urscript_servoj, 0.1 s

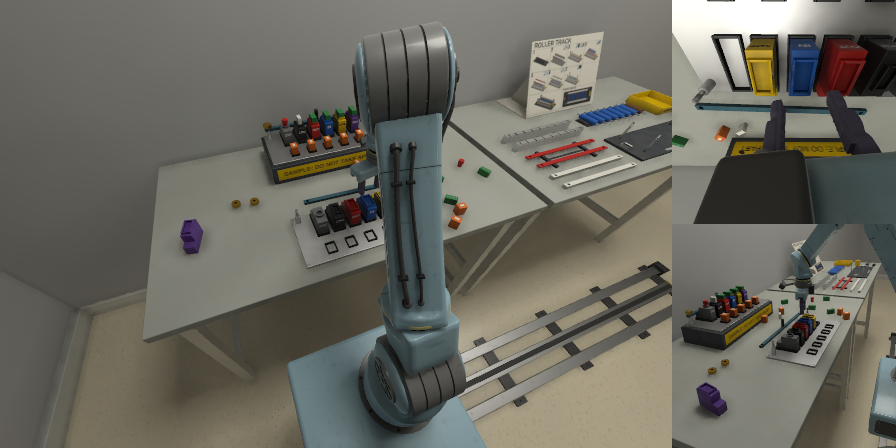R joints 0 26 -24 108 -2 57 122, 506 -146 115, -1 0 -100, -22 98 0, 43. Torso joints 452. Base. Head -20 50. Camera 12 158 615, 60 -23 -77, -35 -94 0
servoj([0.0001, 0.4596, -0.4173, 1.8771, -0.0350, 1.0002, 2.1223])
rq_move(103)
set_torso([0.452])
set_base([0.000, 0.000, 0.0000])
set_head([-0.3575, 0.8716])

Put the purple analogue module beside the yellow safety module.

servoj([-0.0549, 0.4311, -0.3152, 1.9105, -0.0938, 0.9659, 2.0345])
rq_move(97)
set_base([0.000, 0.000, -0.0001])
